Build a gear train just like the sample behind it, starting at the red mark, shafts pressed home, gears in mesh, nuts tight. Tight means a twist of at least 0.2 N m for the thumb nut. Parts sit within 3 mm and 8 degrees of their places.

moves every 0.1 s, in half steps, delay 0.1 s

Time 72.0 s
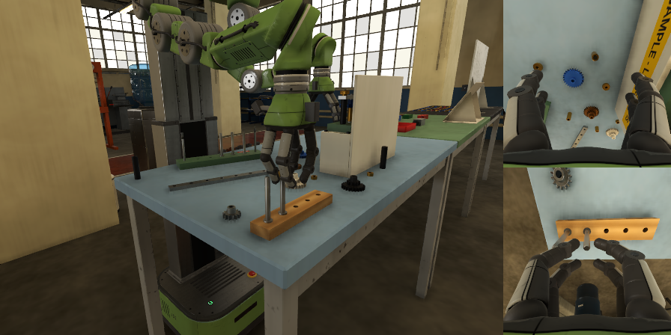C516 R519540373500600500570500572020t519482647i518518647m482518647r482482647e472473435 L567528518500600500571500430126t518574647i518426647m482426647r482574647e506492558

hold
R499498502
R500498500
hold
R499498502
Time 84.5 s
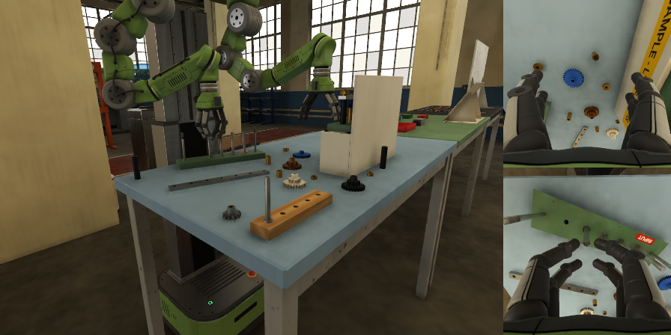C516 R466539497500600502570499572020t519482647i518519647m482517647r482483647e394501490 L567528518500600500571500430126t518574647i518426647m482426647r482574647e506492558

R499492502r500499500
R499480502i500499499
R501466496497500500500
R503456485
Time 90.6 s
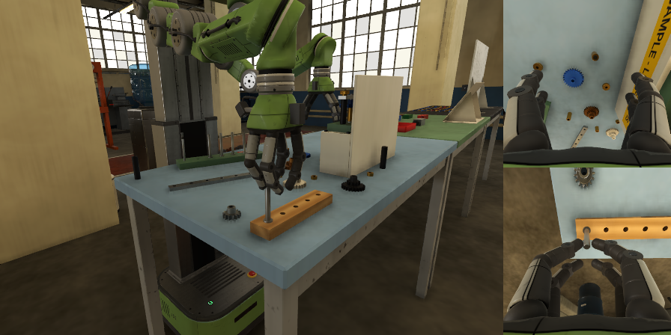C516 R512540365500600500570500572009t519489647i518514646m482513647r482487647e469468430 L567528518500600500571500430126t518574647i518426647m482426647r482574647e506492558

Rt500505500i500496500m500495500r500505500
Rt500500499i500501500m500495500r500506500
Rt500499500m500495500r500506500
R498498503t500504499i500496499m500497499r500503499
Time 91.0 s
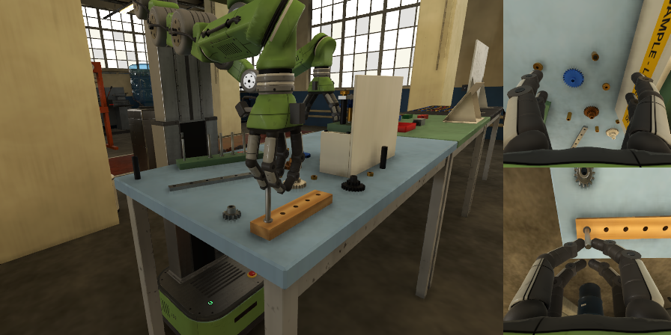C516 R512540365500600500570500572009t519489647i518514647m482508647r482493647e469468430 L567529518500600500571500430126t518574647i518426647m482426647r482574647e506492558

Rt500510497i500488496m500491495r500509495
Rt500515494i500481492m500484491r500516491
Rt500515493i500478490m500482490r500518490
hold
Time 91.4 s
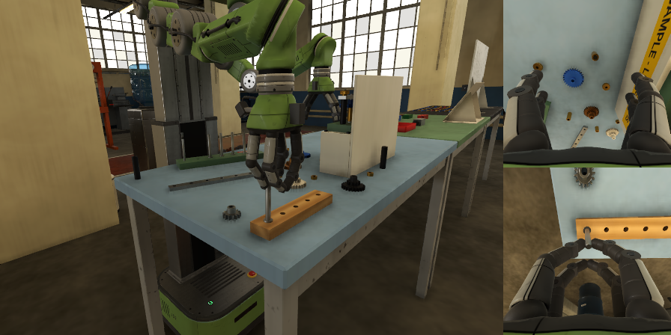C516 R511540365500600500570500572004t519492647i518513647m482506645r482495645e469468430 L567529518500600500571500430126t518574647i518426647m482426647r482574647e506492558

hold
Rt500512494i500482492m500486493r500514493
Rt500508496i500487495m500492496r500508496
R498496503t500507497i500489496m500494497r500506497
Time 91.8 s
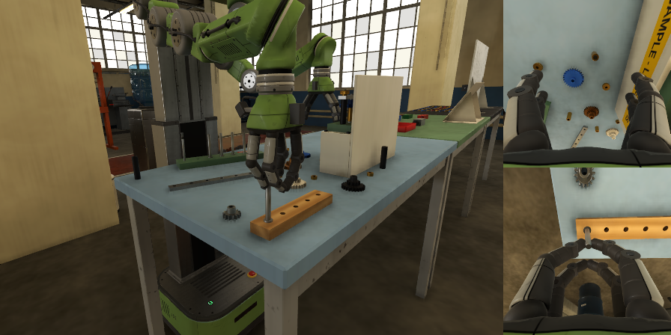C516 R512540365500600500570500572005t519492647i518512647m482506645r482494646e469468430 L567529518500600500571500430126t518574647i518426647m482426647r482574647e506492558

hold
hold
R498490503i500489496
R499482504
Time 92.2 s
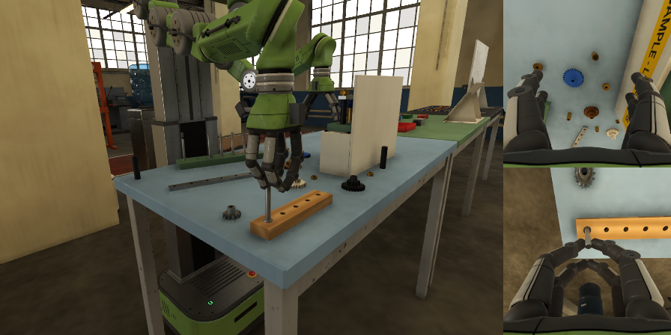C516 R511539365500600500570500572005t519491647i518513647m482506645r482494645e469468430 L567529518500600500571500430126t518574647i518426647m482426647r482574647e506492558

R498478503
R496478505
R498474503
R499472504i500488495m500492497r500508497
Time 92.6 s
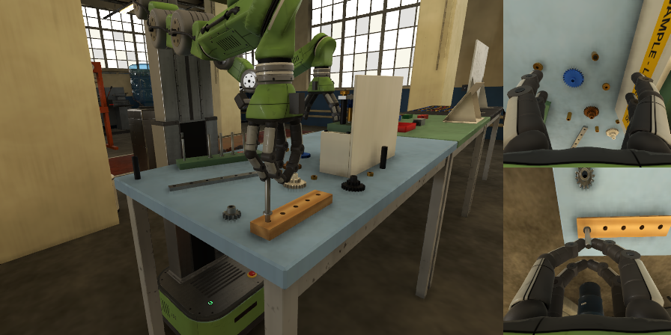C516 R511534365500600499570500572005t519492647i518513647m482506645r482494645e469468430 L567528518500600500571500430126t518574647i518426647m482426647r482574647e506492558

R498464506t500509496i500486494m500490496r500510496
R492460514t500511495i500484493m500488494r500512494
R482470539t500512494i500482492m500486493r500514493
R470486568t500513494i500480491m500485492r500515492
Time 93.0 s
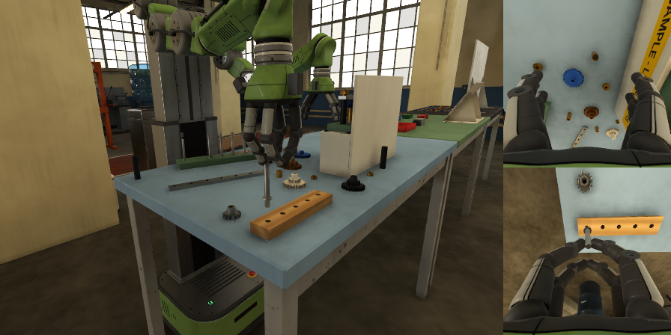C516 R510528368500600499570500572005t519492647i518512647m482506645r482495645e467470434 L567529518499600500571501430126t518574647i518426647m482426647r482574647e506492558

R462496589t500514493i500479490m500483491r500517491
R459498594
R459500596
R460502595
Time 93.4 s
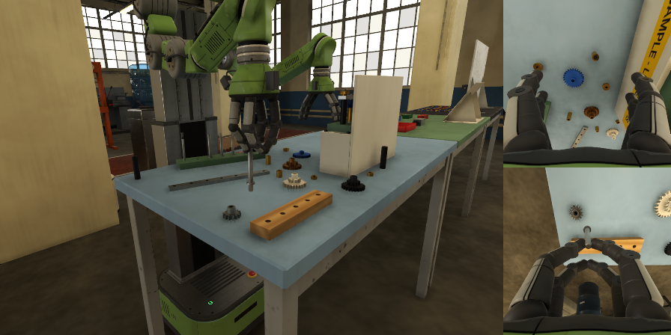C516 R502527387501600498570501572004t519492647i518512647m482505645r482495645e458482450 L567528518499600500572500430126t518574647i518426647m482426647r482574647e506492558

R459504594
R457504592
R459502594
R459502594
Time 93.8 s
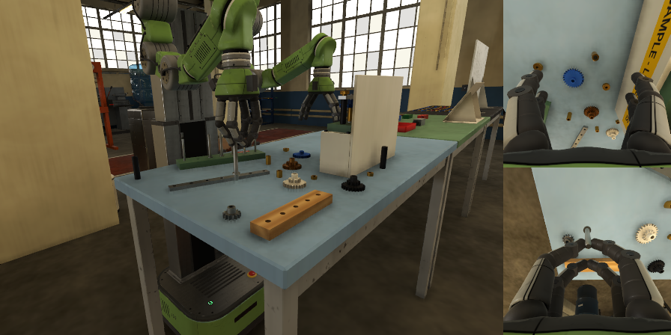C516 R493527407501600498570500572004t519492647i518512646m482505645r482495645e448488467 L567529518499600500571501430126t518574647i518426647m482426647r482574647e506492558

R457504592
R457504592
R457502595
R457504595
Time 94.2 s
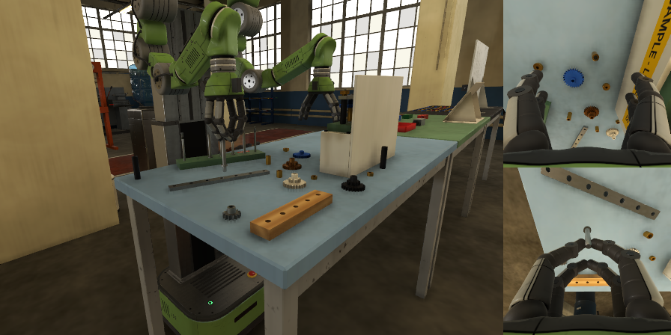C516 R484528427501600498570501572004t519492647i518512646m482505645r482495645e436491483 L567529518499600500571501430126t518574647i518426647m482426647r482574647e506492558

R459504594
R460502592
R460502595
R457502595
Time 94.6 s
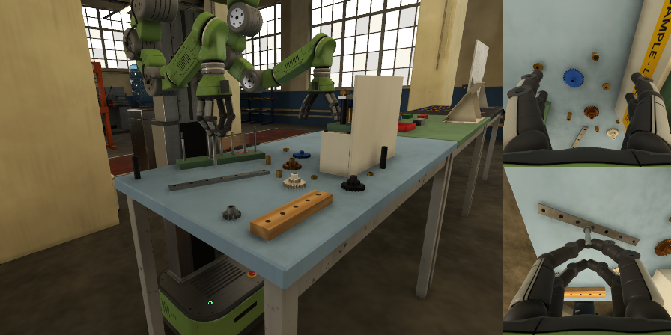C516 R476528447501600499570501572004t519492647i518512646m482505645r482495645e423492498 L567529518499600500571501430126t518574647i518426647m482426647r482574647e506492558

R457502595
R457504595e418484547
R459508594
R459512594e415504517
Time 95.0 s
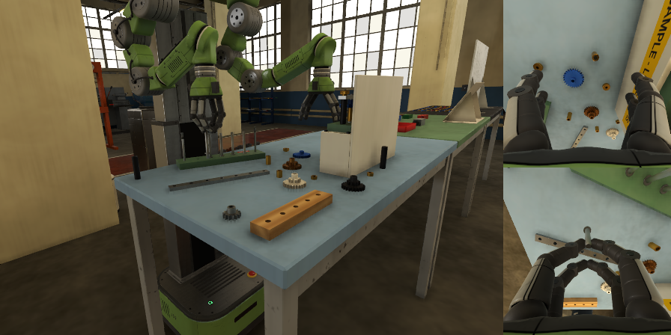C516 R466529469500600499570501572004t519492647i518512646m482505645r482495645e405490508 L567528518499600500571500430126t518574647i518426647m482426647r482574647e506492558

R458514591
R461516588
R463514577
R470514565
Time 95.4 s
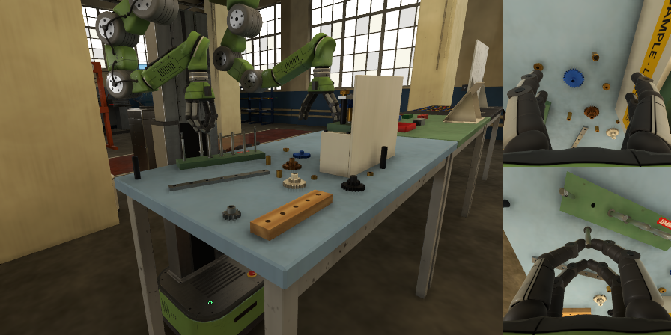C516 R459531485501600499570501572004t519492647i518512646m482505645r482495645e387493502 L567528518499600500571500430126t518574647i518426647m482426647r482574647e506492558

R477512548
R485510534
R493504520
hold
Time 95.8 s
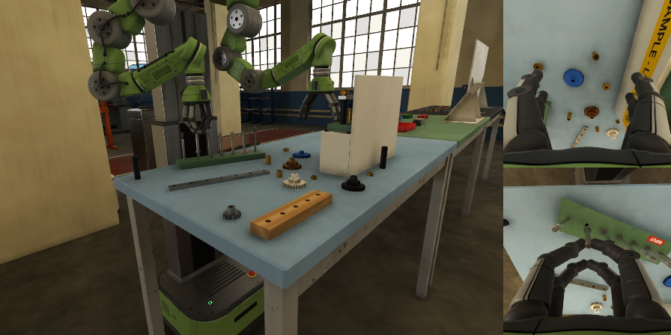C516 R455533492500600499570500572004t519492646i518512646m482505645r482495645e382494492 L567528518500600500571500430126t518574647i518426647m482426647r482574647e506492558

hold
R499500502
hold
hold
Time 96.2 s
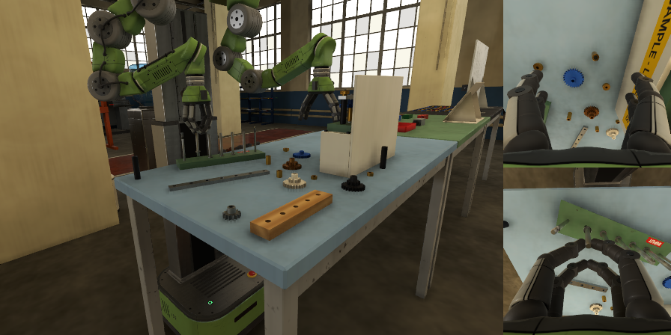C516 R455533492500600500570500572004t519492646i518512646m482505645r482495645e382494492 L567528518500600500571500430126t518574647i518426647m482426647r482574647e506492558

hold
hold
R500502500
R501502498
hold
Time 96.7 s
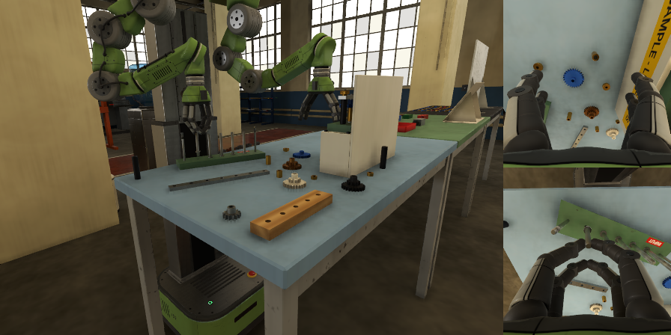C516 R455534492500600500570500572004t519492646i518512646m482505645r482495645e382495493 L567528518500600500571500430126t518574647i518426647m482426647r482574647e506492558

hold
hold
R498502499503500500500
R496506495504500498500
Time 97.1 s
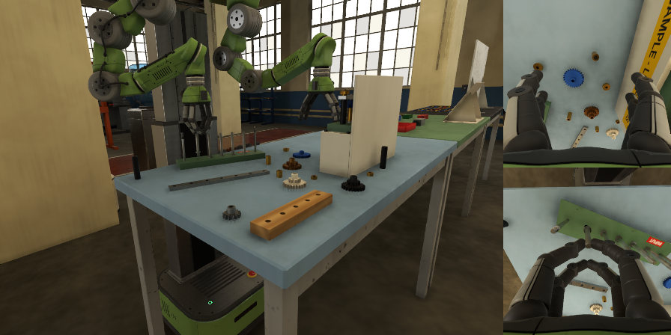C516 R455534492500600500570500572004t519492646i518512646m482505645r482495645e382495494 L567528518500600500571500430126t518574647i518426647m482426647r482574647e506492558

R496508495
R498506499
R499506502
R499506502
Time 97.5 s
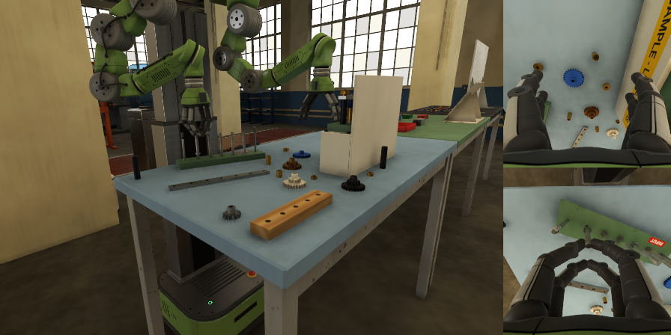C516 R455535491501600501570498572004t519492646i518512646m482505645r482495645e381495496 L567528518500600500571500430126t518574647i518426647m482426647r482574647e506492558

R500506500
R500504500
hold
hold
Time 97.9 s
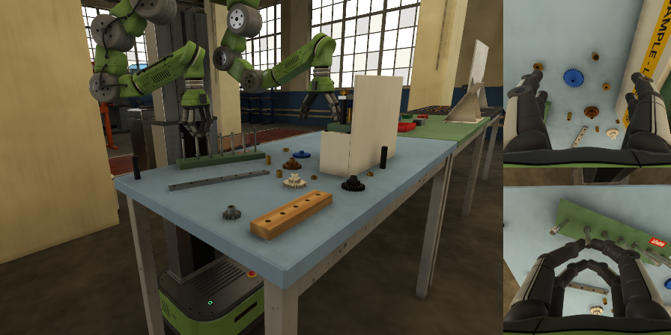C516 R455536491501600502570498572003t519492646i518512646m482505645r482495645e381495496 L567528518500600500571500430126t518574647i518426647m482426647r482574647e506492558

hold
R498500499
R498496499
hold
R499498502
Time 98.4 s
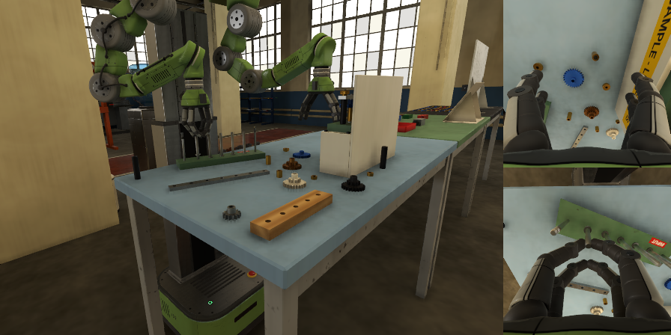C516 R455536491501600502570498572004t519492646i518512646m482505645r482495645e381495496 L567528518500600500571500430126t518574647i518426647m482426647r482574647e506492558

R496500502
R497502500
R499504502
R500504503
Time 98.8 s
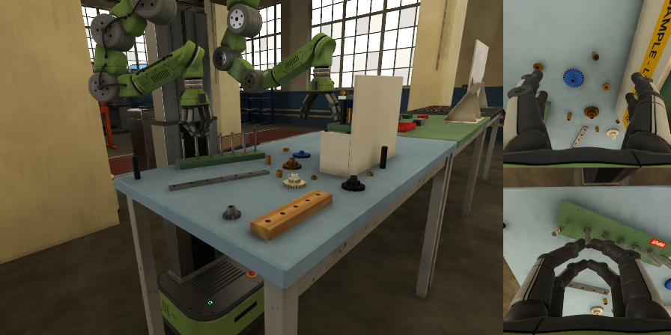C516 R454536491501600501570498572004t519492646i518512646m482505645r482495645e380495496 L567528518500600500571500430126t518574647i518426647m482426647r482574647e506492558

hold
R500500500
hold
hold
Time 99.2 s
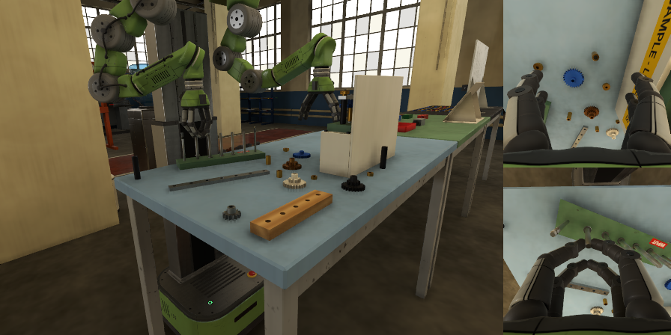C516 R455536491501600501570498572004t519492646i518512646m482505645r482495645e381496496 L567528518500600500571500430126t518574647i518426647m482426647r482574647e506492558

R499504502
R499508502
R500508500
R498508499
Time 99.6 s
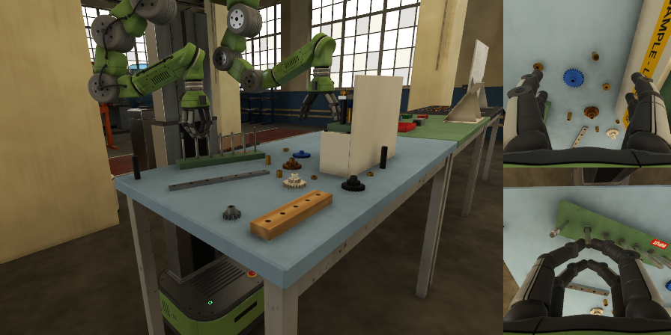C516 R454538491501600501570498572004t519492646i518512646m482505645r482495645e380496496 L567528518500600500571500430126t518574647i518426647m482426647r482574647e506492558

R498510499
R499508502
R499508502
R500506500
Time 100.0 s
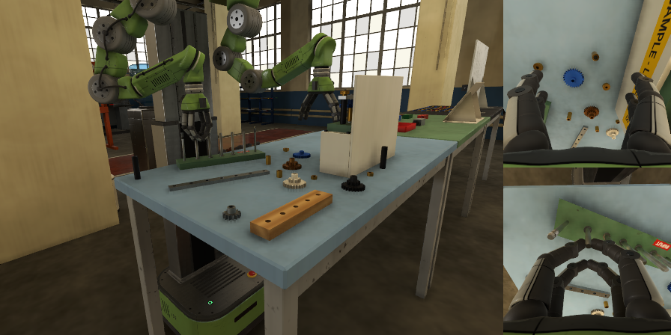C516 R454540491501600501570498572004t519492646i518512646m482505645r482495645e380496496 L567528518500600500571500430126t518574647i518426647m482426647r482574647e506492558

hold
hold
hold
R500502500502500501500t500510496i500483493m500487494r500513494
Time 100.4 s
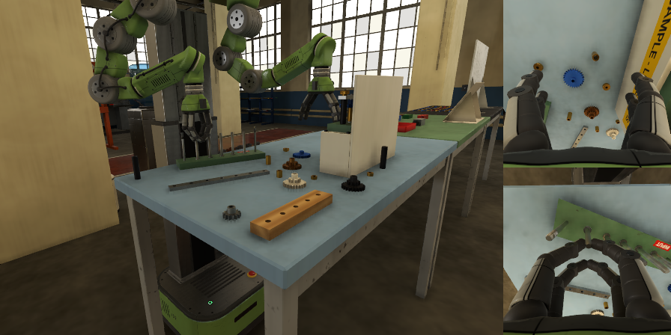C516 R454540491501600502570498572003t519492646i518512646m482505645r482495645e380497497 L567528518500600500571500430126t518574647i518426647m482426647r482574647e506492558

R500500500t500508496i500486494m500490495r500510495
Rt500507497i500488495m500492496r500508496
Rt500506497i500490496m500493497r500506497
R498496499t500506498m500494498r500506498
R498494499t500505498i500491497m500495498r500505498
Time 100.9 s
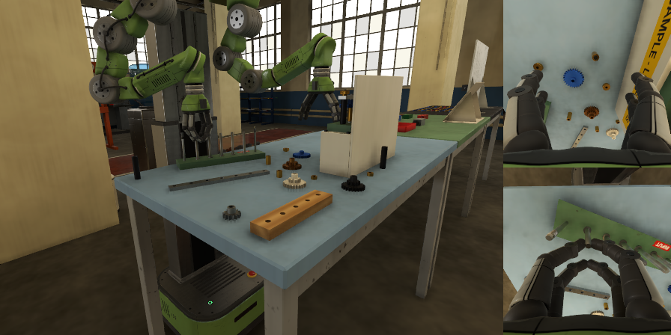C516 R454540491500600502570498572005t519492647i518513647m482506645r482494646e380497497 L567528518500600500571500430126t518574647i518426647m482426647r482574647e506492558

R500494500i500491497m500496498
R499492502t500504498m500496498r500504498
Ri500492497
R499494502t500504499m500496499
